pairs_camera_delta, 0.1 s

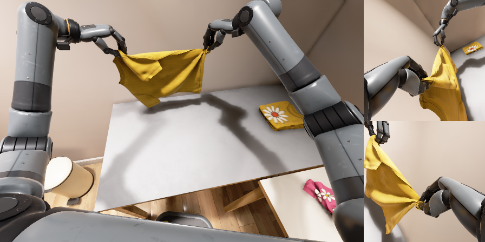R 117 -314 583, -23 37 90, -61 -77 16, 0, tips 17 42 121, 24 57 124, 6 54 123, -13 53 121. L -238 -266 536, 37 34 86, -71 70 3, 0, tips 17 -42 122, 25 -58 124, 6 -58 124, -13 -53 121. Base. Camera 1406, 0 -63 -78

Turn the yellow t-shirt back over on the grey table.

R: position x=+7 y=+43 z=-1 rotation rx=-1.5 ry=+0.9 rz=-1.3 thumb thumb_x=+2 thumb_y=+9 thumb_z=-3 index index_x=-1 index_y=-8 index_z=-3 middle middle_x=+0 middle_y=+0 middle_z=+0 ring ring_x=+0 ring_y=+0 ring_z=+0 | L: position x=+7 y=+43 z=+0 rotation rx=+1.0 ry=+3.4 rz=+1.8 thumb thumb_x=+1 thumb_y=-9 thumb_z=-3 index index_x=-1 index_y=+8 index_z=-3 middle middle_x=+0 middle_y=+4 middle_z=-2 ring ring_x=+0 ring_y=-1 ring_z=+0 | base forward=+0 left=+0 turn_left=+0.0
